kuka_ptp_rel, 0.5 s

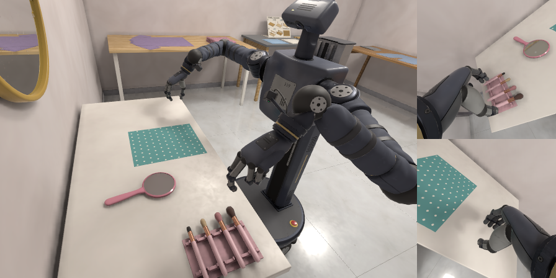R joints 55 91 -54 127 68 -60 46, 453 -368 900, 1 5 -100, 100 -4 0, 39, tips 15 20 125, 21 74 125, 4 74 126, -12 75 122, -27 77 109. L joints 64 66 -36 113 68 -92 35, 519 344 1006, 0 0 -100, -100 1 0, 72, tips 15 -3 125, 24 -88 126, 6 -91 125, -10 -40 66, -21 -39 60. Torso joints 588. Base. Camera 799 629 1382, -40 -72 -57, -89 44 8

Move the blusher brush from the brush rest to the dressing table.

R: GRIP(39.6)
L: PTP_REL {A1 -7.73, A2 1.57, A3 -1.38, A4 -1.95, A5 -3.11, A6 9.74, A7 -2.78}
L: GRIP(32.7)
L: SET_thumb({thumb_x -0.1, thumb_y -14.7, thumb_z 0.3})
L: SET_index({index_x 0.0, index_y 12.0, index_z -0.1})
L: SET_middle({middle_x -0.1, middle_y 18.2, middle_z 0.1})
